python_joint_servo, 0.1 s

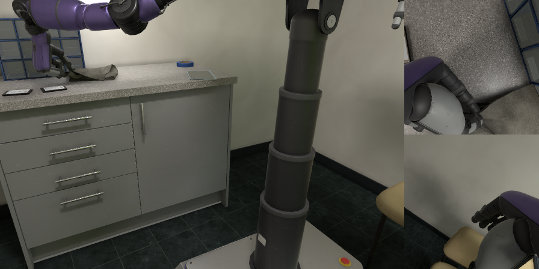R joints 65 3 -61 109 28 -117 72, 661 76 1198, 0 0 -100, 100 0 0, 168, tips 26 -19 216, 37 182 218, 7 183 219, -22 184 213, -49 181 180. L joints -57 15 129 47 54 -95 66, -585 951 965, 73 35 -59, 61 6 79, 0, tips 28 -69 216, 31 -95 218, 11 -79 110, -18 -75 98, -39 -74 89. Torso joints 629. Camera -663 -636 1231, 43 82 -39, 89 -46 0
right.servo_j([1.134, 0.054, -1.068, 1.901, 0.491, -2.042, 1.251])
right.gripper.move(0.168)
right.move_thumb(0.026, -0.019, 0.216)
right.move_index(0.037, 0.182, 0.218)
right.move_middle(0.007, 0.183, 0.219)
right.move_ring(-0.022, 0.184, 0.213)
right.move_little(-0.049, 0.181, 0.180)
left.servo_j([-0.986, 0.255, 2.249, 0.829, 0.947, -1.652, 1.153])
left.gripper.move(0.000)
left.move_thumb(0.028, -0.069, 0.216)
left.move_index(0.031, -0.095, 0.218)
left.move_middle(0.011, -0.079, 0.110)
left.move_ring(-0.018, -0.075, 0.098)
left.move_little(-0.039, -0.074, 0.089)
torso.move(0.629)

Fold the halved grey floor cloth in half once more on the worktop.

right.servo_j([1.135, 0.054, -1.068, 1.899, 0.490, -2.042, 1.251])
right.move_thumb(0.026, -0.018, 0.216)
left.servo_j([-0.980, 0.247, 2.233, 0.866, 0.926, -1.643, 1.171])
left.move_thumb(0.027, -0.073, 0.215)
left.move_index(0.030, -0.091, 0.217)
left.move_middle(0.011, -0.078, 0.118)
left.move_ring(-0.018, -0.074, 0.105)
left.move_little(-0.037, -0.069, 0.095)
